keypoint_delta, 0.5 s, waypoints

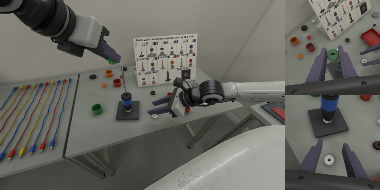R 52 426 327, -64 71 30, 42 0 91, 50. L -100 172 343, 29 71 65, 91 0 -41, 27. Base. Head -25 46. Camera 494, 0 72 70, 100 0 0

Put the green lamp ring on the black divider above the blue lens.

R500500500500500500500499500 L521511518499500501507500498
